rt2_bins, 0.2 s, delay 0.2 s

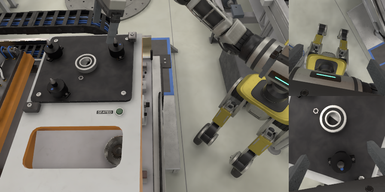R 464 -495 607, 37 -11 -92, -28 -96 0, 100. L 280 -3 600, 0 0 -100, 0 -100 0, 110. Camera 718 -33 1034, -34 -40 -85, -71 70 -4

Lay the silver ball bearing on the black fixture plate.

1 128 128 128 128 128 128 24 128 128 128 128 128 128 0
